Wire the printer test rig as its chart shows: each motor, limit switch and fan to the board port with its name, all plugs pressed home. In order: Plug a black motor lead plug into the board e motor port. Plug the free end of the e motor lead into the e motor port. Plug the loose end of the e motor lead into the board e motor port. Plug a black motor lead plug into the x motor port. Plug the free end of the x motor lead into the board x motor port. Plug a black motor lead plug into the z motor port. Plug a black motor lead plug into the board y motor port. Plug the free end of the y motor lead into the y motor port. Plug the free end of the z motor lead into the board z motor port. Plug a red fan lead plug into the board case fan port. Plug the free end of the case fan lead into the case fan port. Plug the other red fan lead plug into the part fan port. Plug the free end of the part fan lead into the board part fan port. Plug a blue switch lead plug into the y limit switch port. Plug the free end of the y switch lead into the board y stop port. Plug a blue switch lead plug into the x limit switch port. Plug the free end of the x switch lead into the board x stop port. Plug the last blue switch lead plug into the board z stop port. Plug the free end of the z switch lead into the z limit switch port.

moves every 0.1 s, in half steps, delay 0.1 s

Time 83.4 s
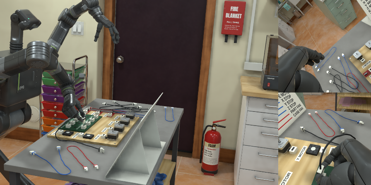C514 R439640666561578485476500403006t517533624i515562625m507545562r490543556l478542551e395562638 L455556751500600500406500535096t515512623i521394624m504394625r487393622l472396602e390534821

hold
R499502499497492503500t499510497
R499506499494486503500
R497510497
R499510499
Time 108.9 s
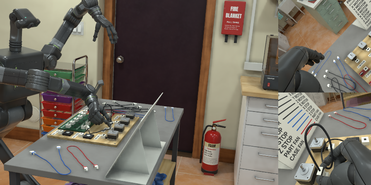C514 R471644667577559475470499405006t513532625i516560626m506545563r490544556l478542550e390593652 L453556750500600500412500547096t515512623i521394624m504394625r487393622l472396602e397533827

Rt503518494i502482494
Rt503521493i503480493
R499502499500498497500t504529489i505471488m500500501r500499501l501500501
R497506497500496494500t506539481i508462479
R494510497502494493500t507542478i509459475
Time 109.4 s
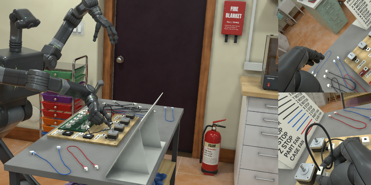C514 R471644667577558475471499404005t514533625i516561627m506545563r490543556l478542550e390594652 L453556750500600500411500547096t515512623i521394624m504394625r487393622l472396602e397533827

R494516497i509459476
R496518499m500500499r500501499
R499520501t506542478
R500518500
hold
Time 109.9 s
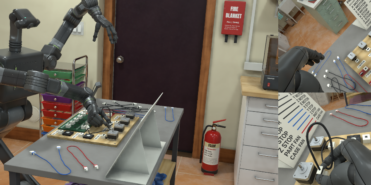C514 R471646667580555477473500404004t515533625i516560626m506545563r490543556l478542551e390595650 L453556750500600500411500547096t515512623i521394624m504394625r487393622l472396602e397533827

hold
R499508499
R499504499
R499500499
R499500499
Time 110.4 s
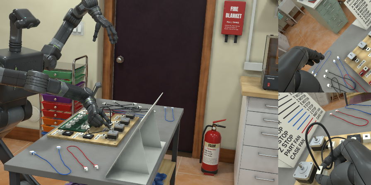C514 R471646667580555477473500404004t515533625i516560626m506545562r490543556l478542551e390595651 L453556750500600500411500547096t515512623i521394624m504394625r487393622l472396602e397533827

hold
hold
R499506499496498501500
R499510501491496503500
R499516501491496503500
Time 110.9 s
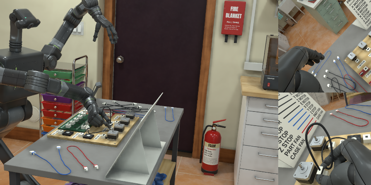C514 R471646667580556477473499404004t514533625i516560626m506545562r490543556l478542551e390595651 L453556750500600500411500547096t515512623i521394624m504394625r487393622l472396602e397533827

R499520499
R499520499
hold
R500512497
R500508497
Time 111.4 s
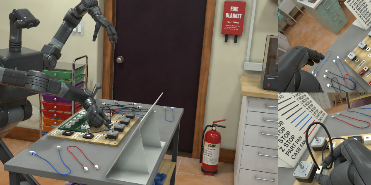C514 R471646667580554476475495403004t516534625i516560626m506545562r490543556l478542551e390595652 L452556750500600500411500547096t515512623i521394624m504394625r487393622l472396602e397533827

R500502497
R499500499
R499500499
hold
hold
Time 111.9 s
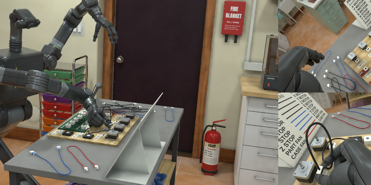C514 R471646667580555476475495403004t515534625i516561626m506545562r490543556l478542551e390595651 L453556750500600500411500547096t515512623i521394624m504394625r487393622l472396602e397533827

R499500499t505538481i508462479m500500501r500499500
R499498499t502520492i504479491m500500504r500500503l501499503
Rt500499499i500500498m500500506r500496506l501497505
R496494499t500491500i499509499m500499506r500498505l500498505
R487484501t500490500i498509499m500499504r500499503l500499503
R476472507499500499500t500491500i498509500m500500503r500500502l500500502
R464458509t500497500i499503500m500500502r500500502
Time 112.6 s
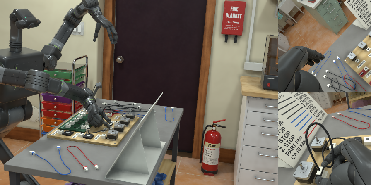C514 R470645667580556477475495403014t515527624i515567625m506544569r490541562l478539556e390594651 L453556750500600500411500547096t515512623i521394624m504394625r487393622l472396602e397533827

R460450511m500500502r500500502l500500502e492456489
R457444511m500500502r500500502e490442493
R459444509500500500500t500501500m500500502r500500502l500500502e489448491
R459442509m500500502e487448493
R460444511i501499500r500500501l501500501e487444498
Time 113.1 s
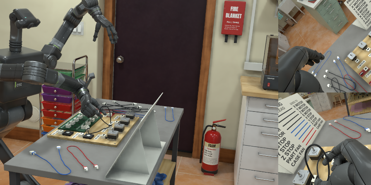C514 R461633670580555477475495403019t515524624i514570625m507544572r490541565l478539559e387583648 L453556750500600500411500547096t515512623i521394624m504394625r487393622l472396602e397533827

R467452509m500500502e489448503
R476468507e492470500
R486484503i500499500e496488499
R494492500e500496503
hold
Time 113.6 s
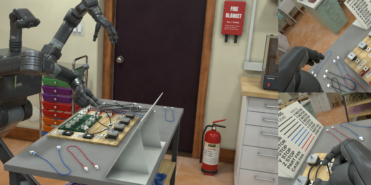C514 R454623672580555477475495403018t515524624i515570625m507544574r490541566l479539560e385573647 L453556750500600500411500547096t515512623i521394624m504394625r487393622l472396602e397533827

hold
hold
R494488497510508499500t500501500e496486499
R490478493523516498500t501508498i501493498m500500499l500500499e490476498
R483470488540530495500t500502500i500498500m499500500l500499500e486466494 Le500500503
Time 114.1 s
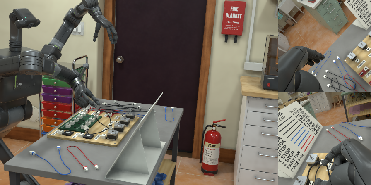C514 R454623672580556476473497404018t515524624i515569625m507544574r490541566l479539560e385572648 L453556750500600500411500547096t515512623i521394624m504394625r487393622l472396602e397533827

R478472485552542494500t500505499i500495499l500500499e480466488
R476478484558548494500t501513497i501488497m500500497r500500498l500500498e482470490
R478482485558550494500t500499500i500501500m500500501r500499500l500501500e483488480
R478488485557552492500t501507499i501494499m500500499r500500499l500500499e484506469
R479496484557554492500t499492502i499508502m500500502r500500502l500500502e484518463
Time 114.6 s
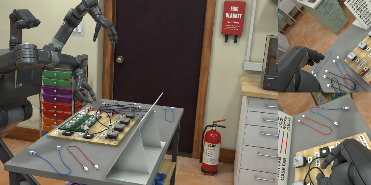C514 R449617669574562474444537426001t516535622i516559623m506544572r490540564l479539558e380565644 L453556750500600500412500547096t515512623i521394624m504394625r487393622l472396602e397533827

R480498483557554492500r500500501e486526463
R483500486554556492500e486534460
R482502487552556491500i499502501e485536462
R485506490551558492500e485536464
R485506490550558491500
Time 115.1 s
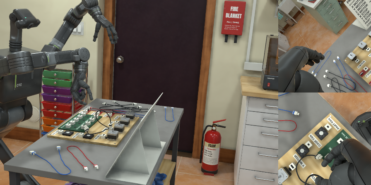C514 R444618666566570472425565486012t515528624i515566625m506544574r490540566l478539560e376572635 L453556750500600500412500547096t515512623i521394624m504394625r487393622l472396602e397533827

R487510490550560491500
R489508491545562489500
R490510493545564489500
R492510494544564491500
R493512493543564489500
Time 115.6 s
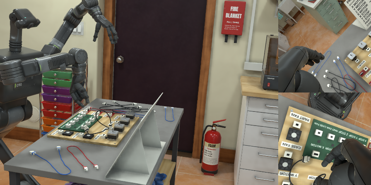C514 R441620663556577470441563551013t515528624i515567626m506544574r490540566l478539560e370580625 L453556750500600500411500547096t515512623i521394624m504394625r487393622l472396602e397533828

R494512494541566488500
R494514494538566488500
R496514496538566488500
R496516496537568486500
R497518497534568486500
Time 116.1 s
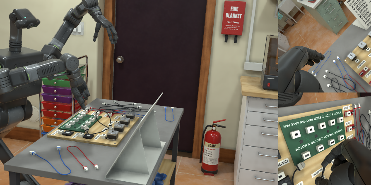C514 R440624662546583469490540591013t515528624i515567626m506544574r490540566l478539560e361589616 L453556750500600500411500547096t515512623i521394624m504394625r487393622l472396602e397533828

R499518499533570488500
R500520497533570488500
R500522497530568488500
R504534496523556489500
R509544494514540492500e490522496
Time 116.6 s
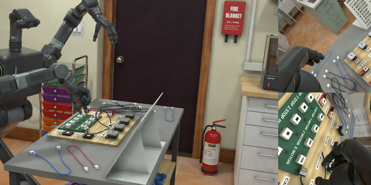C514 R440630661536588468549512586013t515528624i515567626m506544574r490540566l478539560e351595610 L453556750500600500411500547096t515512623i521394624m504394625r487393622l472396602e397533828

R509546494507520496500e497520500
R507534496e500514500
R503518497
R501506499500500500500
hold
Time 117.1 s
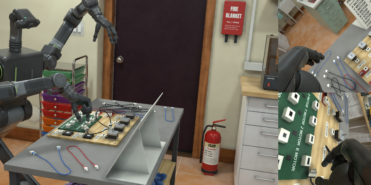C514 R442639660533589468564504576013t515528624i515567626m506544574r490540566l478539560e350600610 L453556750500600500411500547096t515512623i521394624m504394625r487393622l472396602e397534827

R497498500
hold
hold
R503510497t500498500i500502500
R507522493500498500500
R510534490500496503500t500498500
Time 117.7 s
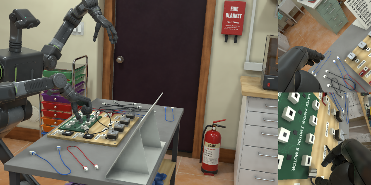C514 R442639660533589467564504576013t515528624i515567626m506544574r490540566l478539560e350600610 L453556750500600500411500547096t515512623i521394624m504394625r487393622l472396602e397534827

R511536489500494503500
R509530492
R506518494500498500500
R501506499500498500500
R499500499
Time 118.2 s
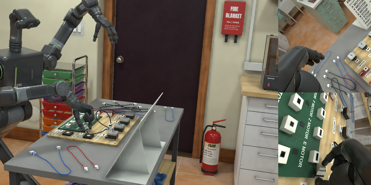C514 R445648658532589468562505578015t515526624i515568626m506544574r490540566l478539560e351604611 L453556749500600500411500547096t515512623i521394624m504394625r487393622l472396602e397534827

hold
Rt500503500i500496500
Rt500505500i500494500
Ri500494500
Rt500504500i500494500
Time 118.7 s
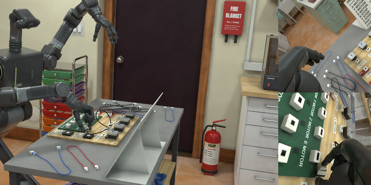C514 R445648658532589469561505579012t515528624i515566626m506544574r490540566l478539560e351604611 L453556750500600500411500547096t515512623i521394624m504394625r487393622l472396602e397534827

Rt500503500i500494500
Rt500503500i501494500
Rt500504500i501493500
Rt500504500i501493500
Rt500501500i500496499
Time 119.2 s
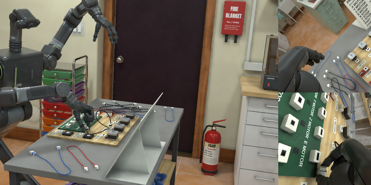C514 R445648658532589469561505579003t515533624i516557626m506544574r490540566l478539560e351604611 L453556750500600500411500547096t515512623i521394624m504394625r487393622l472396602e397534827

Rt501506498i501493497m500500499r500500499l501500499
Rt501512496i502489495m500500497r500500497l501500497
Rt502516495i503487495
Ri502488495m500500497r500500497
R497488500i502487495m500500497r500500497l501500497
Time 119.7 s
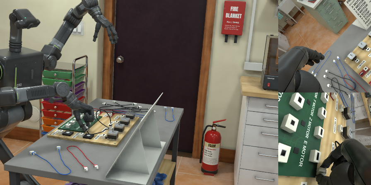C514 R445648658532589469561505579000t515534624i517554625m506544572r490540564l479539558e351604611 L453556750500600500411500547096t515512623i521394624m504394625r487393622l472396602e397534827

R496478499m500500497
R487462493m500500497r500500497
R480456488m500500497r500500497l500500498
R476458487
R480468488m500500497r500501497l500500498
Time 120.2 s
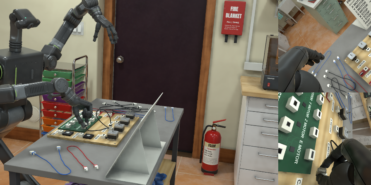C514 R443642656532589469561505579000t515534624i517554625m506544568r490540560l479539554e349601610 L453556750500600500411500547096t515512623i521394624m504394625r487393622l472396602e397534827

R487484493
Rm500500497l500501498
R497498500
Rm500501498r499501499
hold
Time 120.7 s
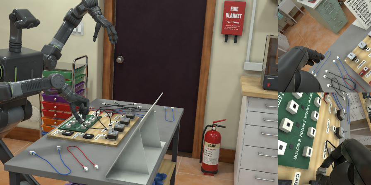C514 R441638655533589469561505579000t515534624i517554625m506544564r490541557l479540552e347600609 L453556750500600500411500547096t515512623i521394624m504394625r487393622l472396602e397534827

Rr499502499l500501500
R489494491500494497500e486492494
R475488477500486494500
R454484458502474490500
R437484444503462489500
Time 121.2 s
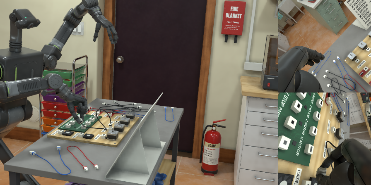C514 R438637652537588471556504582000t515534624i517554625m506545563r490543556l478541551e344599607 L453556750500600500411500547096t515512623i521394624m504394625r487393622l472396602e397534827

R429490432503456486500
R428496431502452484500
R430508434502450484500
R435516435503446483500
R440524438503442480500
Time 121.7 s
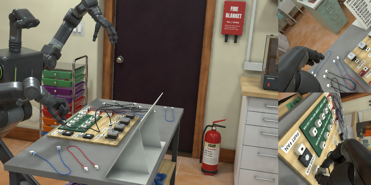C514 R421636637556583491520498598000t515534624i517554625m506545563r490543556l478541551e320603602 L453556749500600500411500547096t515512623i521394624m504394625r487393622l472396602e397534827

R447530445503440480500
R456540451503436480500
R465548458503432477500
R476552470503434477500
R488550481503442480500
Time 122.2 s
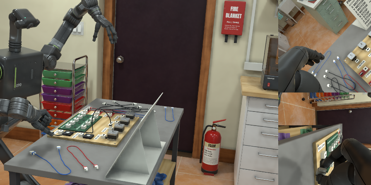C514 R410645625566570527466496594000t515534624i517554625m506545563r490543556l478541551e314609603 L452556749500600500411500547096t515512623i521394624m504394625r487393622l472396602e397534827

R494540491502456487500
R499526496500470492500t502513496i502489496
R500512500499484496500t501506498i501495498
Rt500499500i499500500
Ri499501500
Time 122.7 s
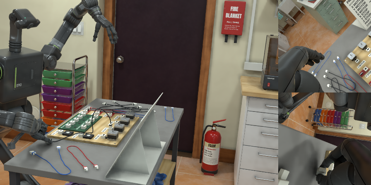C514 R409652624562564546440500580001t515534624i517555625m506545563r490543556l478541551e324615605 L453556749500600500411500547096t515512623i521394624m504394625r487393622l472396602e397534827

Rt500498500i500502500
Rt500498500i500502500
Rt500496500i500504500
Rt500491500i499512500m500498503r500500503l500499502
Rt500490500i499514500m500497505r500499504l501498505
